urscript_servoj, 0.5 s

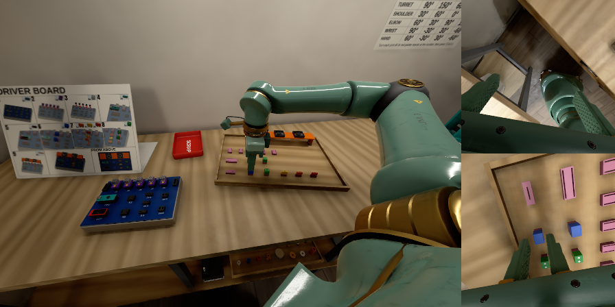R joints 124 71 -110 121 -117 104 -33, 433 -330 61, 0 1 -100, 76 -66 -1, 25. L joints 146 64 -107 103 164 -136 91, 451 359 237, 0 0 -100, 0 -100 0, 110. Torso joints 229. Base. Head -38 40. Camera 182 -52 412, 61 -47 -64, -61 -79 0
servoj([2.1656, 1.2469, -1.9161, 2.1194, -2.0378, 1.8233, -0.5804]) # right
rq_move(197) # right
servoj([2.5481, 1.1218, -1.8733, 1.7958, 2.8677, -2.3817, 1.5838]) # left
rq_move(0) # left
set_torso([0.229])
set_base([0.000, 0.000, 0.0000])
set_head([-0.6573, 0.6965])

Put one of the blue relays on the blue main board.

servoj([2.1527, 1.2528, -1.9232, 2.1194, -2.0496, 1.8124, -0.5795]) # right
set_base([0.000, 0.000, -0.0001])
